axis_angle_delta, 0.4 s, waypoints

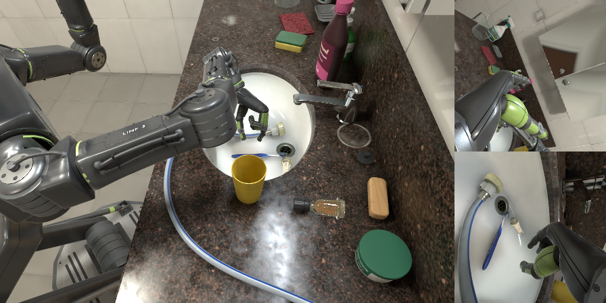R 519 -250 815, -46 -41 -79, 75 -66 -9, 17, tips 15 24 124, 15 69 126, 6 43 74, -10 40 66, -22 39 60. L 454 119 1217, 11 -98 17, -98 -8 19, 96, tips 15 12 123, 21 -106 124, 4 -106 125, -13 -107 122, -28 -104 102. Camera 138 -654 1463, 36 50 -79, 77 -63 -5

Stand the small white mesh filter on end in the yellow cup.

right position: 7.5 -6.3 -8.0; rotation: -0.82 -0.22 -0.53 8.5; gripper: 1.8; thumb: 0.0 0.0 0.0; index: 0.0 0.0 0.0; middle: 0.0 0.0 0.0; little: 0.0 0.0 0.0
left position: 0.0 0.0 0.0; rotation: -0.19 -0.98 -0.12 0.1
